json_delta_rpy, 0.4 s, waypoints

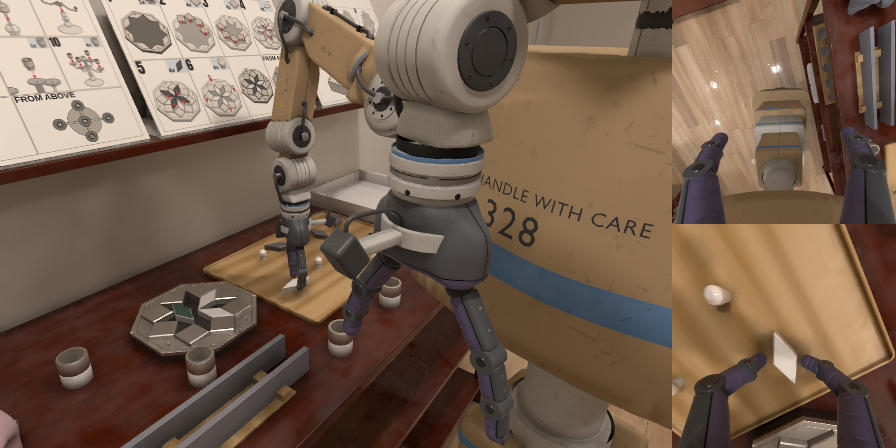R 42 -545 788, 0 0 -100, 36 93 0, 38, tips 0 -28 146, 0 27 146. L 283 -32 1032, 0 0 -100, 0 -100 0, 126, tips 0 75 146, 0 -74 147. Base. Camera 513 140 1276, -59 -70 -40, -77 64 1

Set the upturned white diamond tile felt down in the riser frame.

{"right": {"position": {"x": 6.5, "y": -0.9, "z": 21.9}, "thumb": {"thumb_x": 0.0, "thumb_y": -0.1, "thumb_z": 0.0}, "index": {"index_x": 0.0, "index_y": -0.4, "index_z": -0.1}}, "left": {"position": {"x": 0.0, "y": 0.4, "z": 0.1}, "rotation": {"roll": -0.1, "pitch": -0.1, "yaw": 0.0}}, "base": {"forward": 0.3, "left": -0.4, "turn_left": 0.0}}
